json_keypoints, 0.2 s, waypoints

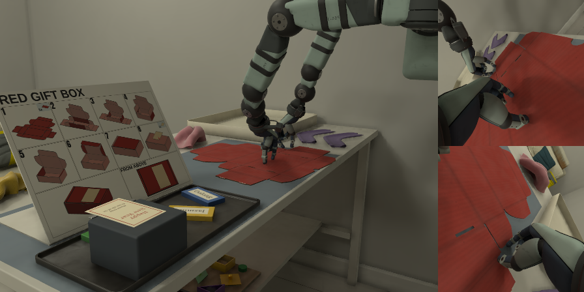R 526 -189 796, -21 -8 -97, 98 4 -22, 12, tips 12 22 105, 12 55 105, 5 37 62, -8 33 56. L 498 5 795, 1 0 -100, -3 100 0, 29, tips 13 -9 105, 13 -66 105, 5 -37 62, -9 -33 55. Base. Camera -49 1101 1123, 54 -81 -23, -83 -56 1
{"right": {"points": [552.0, -179.4, 913.1, 511.0, -189.9, 799.7, 541.7, -188.6, 792.8], "thumb": [12.3, 21.8, 104.6], "index": [12.5, 55.2, 105.0], "middle": [4.8, 36.6, 62.4], "ring": [-8.4, 33.4, 55.5]}, "left": {"points": [497.4, 5.0, 915.0, 497.6, 29.4, 794.9, 499.0, -19.9, 795.0], "thumb": [13.3, -9.3, 104.9], "index": [12.7, -65.8, 105.3], "middle": [4.8, -36.6, 61.9], "ring": [-8.6, -33.5, 55.3]}, "base": [0.0, 0.0, 0.000]}

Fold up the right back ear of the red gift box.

{"right": {"points": [550.5, -211.4, 907.1, 511.5, -186.8, 795.0, 544.8, -183.0, 789.4], "thumb": [12.5, 21.7, 104.6], "index": [12.5, 60.6, 105.9], "middle": [4.7, 37.3, 62.9], "ring": [-8.4, 33.3, 55.1]}, "left": {"points": [496.4, 6.6, 897.0, 495.7, 24.3, 777.1, 496.9, -10.6, 777.0], "thumb": [10.3, -18.5, 104.5], "index": [11.9, -73.1, 105.9], "middle": [4.8, -36.2, 62.0], "ring": [-8.7, -33.4, 54.7]}, "base": [0.1, 0.0, 0.000]}
